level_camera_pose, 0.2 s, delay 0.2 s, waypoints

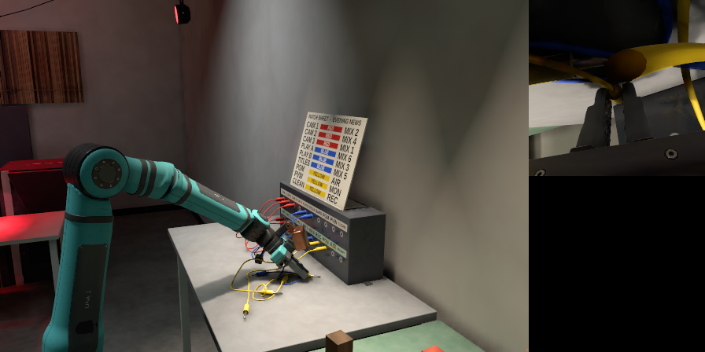R 122 583 1269, 72 68 -13, 18 0 98, 13. Camera 604, 0 20 98, 100 1 0
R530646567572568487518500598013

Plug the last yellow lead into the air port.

R531633568573568500500500600000
